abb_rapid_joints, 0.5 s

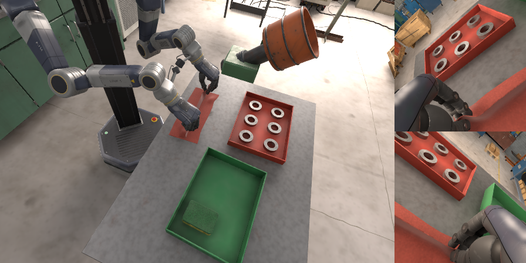R joints -23 50 -40 61 21 -62 14, 516 213 903, 4 4 -100, 71 71 6, 0, tips 14 39 126, 25 51 126, 6 50 127, -10 43 56, -22 42 51. L joints 13 -7 8 127 -15 -82 22, 362 361 901, 4 4 -100, -70 -71 -6, 0, tips 14 -38 125, 25 -50 125, 7 -50 127, -10 -43 56, -22 -42 51. Torso joints 611. Camera 924 19 1511, -50 28 -82, 40 92 7
T_ROB_R: MoveAbsJ [-22.7,50.2,-39.8,60.6,21.1,-62.1,13.8], vmax, fine, tool0;
T_ROB_R: g_MoveTo 0.0;
T_ROB_R: Set_thumb [14.3,38.8,125.5];
T_ROB_R: Set_index [25.0,51.3,125.9];
T_ROB_R: Set_middle [6.1,50.3,127.4];
T_ROB_R: Set_ring [-10.0,43.3,55.8];
T_ROB_R: Set_little [-22.0,41.6,50.5];
T_ROB_L: MoveAbsJ [12.6,-7.0,8.4,126.7,-14.8,-82.3,21.6], vmax, fine, tool0;
T_ROB_L: g_MoveTo 0.0;
T_ROB_L: Set_thumb [14.2,-38.0,124.6];
T_ROB_L: Set_index [24.7,-49.7,125.3];
T_ROB_L: Set_middle [7.3,-49.8,126.6];
T_ROB_L: Set_ring [-10.0,-43.0,56.0];
T_ROB_L: Set_little [-21.8,-41.5,51.2];
Set_torso [611.3];

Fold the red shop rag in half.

T_ROB_R: MoveAbsJ [-34.1,65.4,-36.8,28.2,30.2,-61.7,6.2], vmax, fine, tool0;
T_ROB_R: Set_thumb [16.2,55.3,120.0];
T_ROB_R: Set_index [22.0,44.4,123.0];
T_ROB_R: Set_middle [5.3,40.9,122.4];
T_ROB_R: Set_ring [-10.1,43.5,55.6];
T_ROB_R: Set_little [-21.4,41.6,51.3];
T_ROB_L: MoveAbsJ [16.7,6.8,12.8,113.7,-8.3,-93.6,12.7], vmax, fine, tool0;
T_ROB_L: Set_thumb [16.3,-51.4,120.1];
T_ROB_L: Set_index [22.0,-43.9,123.5];
T_ROB_L: Set_middle [5.5,-42.0,122.5];
T_ROB_L: Set_ring [-10.4,-42.6,56.0];
T_ROB_L: Set_little [-21.4,-41.5,51.2];
